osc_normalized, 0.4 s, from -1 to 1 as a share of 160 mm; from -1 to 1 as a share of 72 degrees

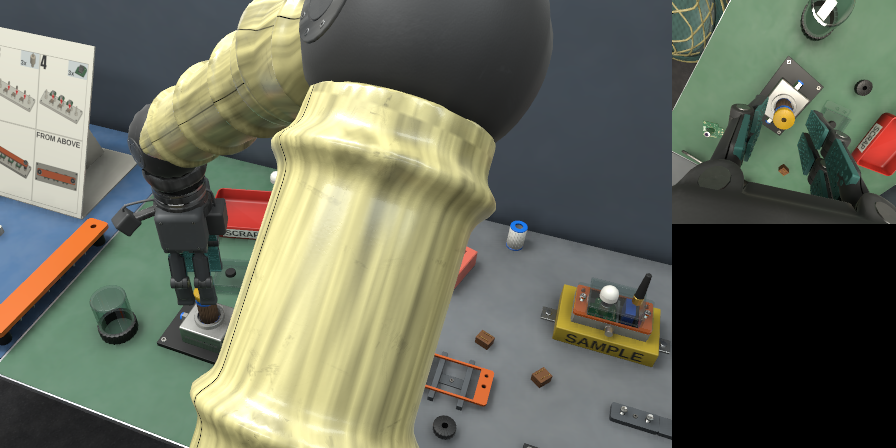R 733 -78 952, 1 1 -100, 99 13 1, 48. Camera 156 -339 1613, 72 9 -68, 12 -99 -1

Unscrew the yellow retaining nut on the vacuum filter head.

[0.001, -0.007, -0.149, 0.004, 0.002, -0.178, 0.85]
